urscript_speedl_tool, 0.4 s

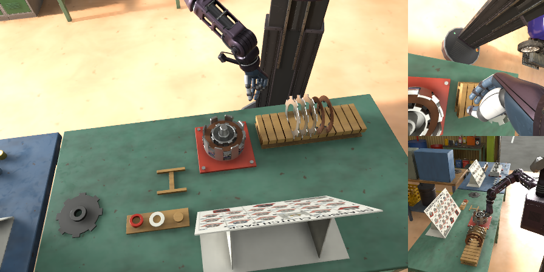R 116 738 678, -6 81 -58, 58 50 65, 10, tips 12 28 104, 20 51 105, 5 51 105, -8 34 56, -18 33 50. Base. Camera 912, -5 81 58, 100 6 0

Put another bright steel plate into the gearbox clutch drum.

speedl(in_tool([-0.092, 0.035, -0.016, -0.36, 0.30, 0.54]), a=5)
rq_move(222)
set_thumb([0.000, 0.000, 0.000])
set_index([0.000, 0.000, 0.000])
set_middle([0.000, 0.000, 0.000])
set_ring([0.000, 0.000, 0.000])
set_little([0.000, 0.000, 0.000])
set_base([0.000, 0.000, 0.000])
